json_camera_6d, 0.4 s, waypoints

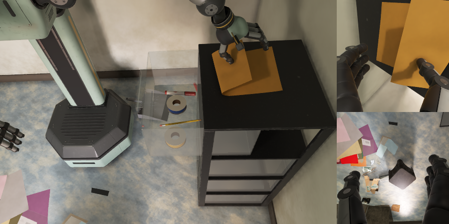R -512 86 747, 7 57 82, 100 -3 -7, 126, tips 0 -75 145, 23 74 147, 0 74 147, -23 74 147. L 250 -196 827, 61 40 69, -79 42 45, 93, tips 0 56 145, 23 -55 147, 0 -55 147, -23 -55 147. Camera 1560, -8 -57 -82
{"right": {"position": [-0.512, 0.086, 0.747], "rotation": [0.020, -0.824, 0.567, 0.997, -0.025, -0.072], "gripper": 0.126, "thumb": [0.000, -0.075, 0.145], "index": [0.023, 0.074, 0.147], "middle": [0.000, 0.074, 0.147], "ring": [-0.023, 0.074, 0.147]}, "left": {"position": [0.250, -0.196, 0.827], "rotation": [0.114, 0.815, -0.568, -0.787, 0.423, 0.448], "gripper": 0.093, "thumb": [0.000, 0.056, 0.145], "index": [0.023, -0.055, 0.147], "middle": [0.000, -0.055, 0.147], "ring": [-0.023, -0.055, 0.147]}}

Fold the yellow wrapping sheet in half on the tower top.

{"right": {"position": [-0.512, 0.086, 0.747], "rotation": [0.021, -0.824, 0.567, 0.997, -0.025, -0.073], "gripper": 0.126, "thumb": [0.000, -0.075, 0.145], "index": [0.023, 0.074, 0.147], "middle": [0.000, 0.074, 0.147], "ring": [-0.023, 0.074, 0.147]}, "left": {"position": [0.277, -0.187, 0.849], "rotation": [0.113, 0.813, -0.571, -0.925, 0.296, 0.239], "gripper": 0.102, "thumb": [0.000, 0.062, 0.145], "index": [0.023, -0.060, 0.147], "middle": [0.000, -0.060, 0.147], "ring": [-0.023, -0.060, 0.147]}}
